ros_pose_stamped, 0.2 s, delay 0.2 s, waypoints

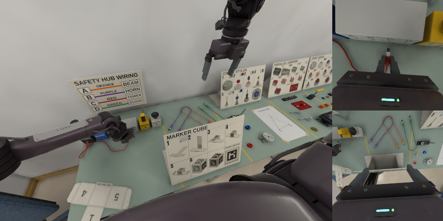R 458 -338 457, 0 0 -100, 0 -100 0, 110. L 531 114 43, 34 0 -94, -1 -100 -1, 13. Base. Head -17 48. Camera 132 -24 691, 64 -19 -75, -29 -96 0
right_pose: {position: {x: 0.4576, y: -0.3376, z: 0.4570}, orientation: {x: -1.000, y: 0.000, z: 0.001, w: 0.001}}
right_gripper: {position: 0.1100}
left_pose: {position: {x: 0.5311, y: 0.1142, z: 0.0434}, orientation: {x: -0.985, y: 0.005, z: -0.170, w: 0.002}}
left_gripper: {position: 0.0134}
base: {forward: 0.0000, left: 0.0000, turn_left: 0.000}
head: {pan: -0.291, tilt: 0.838}

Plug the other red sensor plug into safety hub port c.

right_pose: {position: {x: 0.4577, y: -0.3374, z: 0.4570}, orientation: {x: -1.000, y: 0.000, z: 0.000, w: 0.000}}
left_pose: {position: {x: 0.5499, y: 0.1123, z: 0.0447}, orientation: {x: -0.985, y: 0.007, z: -0.172, w: 0.000}}
left_gripper: {position: 0.0003}
base: {forward: -0.0002, left: 0.0002, turn_left: 0.000}
